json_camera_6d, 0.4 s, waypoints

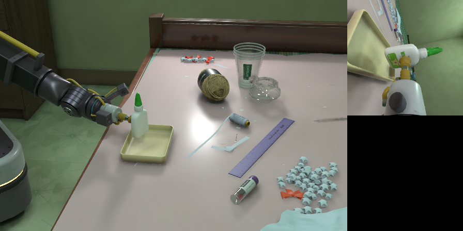R -94 12 1115, 84 25 -49, -2 -88 -48, 0. Camera 615, -2 -88 -48
{"arm": {"position": [-0.094, 0.012, 1.115], "rotation": [0.548, -0.411, 0.728, -0.017, -0.876, -0.482], "gripper": 0.000}}

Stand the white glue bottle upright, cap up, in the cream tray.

{"arm": {"position": [-0.094, 0.023, 1.119], "rotation": [0.548, -0.412, 0.728, -0.017, -0.876, -0.483], "gripper": 0.000}}
